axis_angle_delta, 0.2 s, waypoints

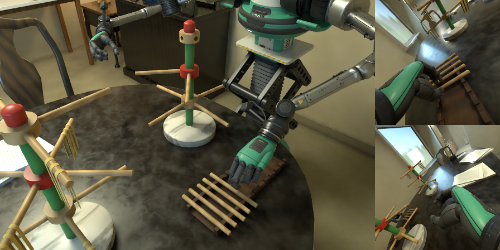R 638 -249 220, -11 96 -27, 99 11 1, 30, tips 15 24 124, 24 69 126, 6 69 125, -10 40 67, -21 39 59. L 604 382 53, 26 3 -97, -96 -10 -26, 16, tips 15 -32 124, 24 -62 125, 6 -62 125, -10 -40 66, -22 -39 59. Base. Camera 1019 674 627, -50 -61 -61, -78 63 0

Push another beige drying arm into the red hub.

right position: 0.0 0.0 0.0; gripper: 3.0; thumb: 0.0 0.0 0.0; index: 0.0 -0.1 0.0; middle: 0.0 0.0 0.0; ring: 0.0 0.0 0.0; little: 0.0 0.0 -0.1
left position: 0.7 0.1 -2.6; rotation: -0.50 -0.03 -0.86 0.5; gripper: 1.2; thumb: 0.0 -0.2 0.0; index: 0.0 0.3 0.0; middle: 0.0 0.3 0.0; ring: 0.0 0.0 0.0; little: 0.0 0.0 0.0
base: 0.0 0.0 0.0
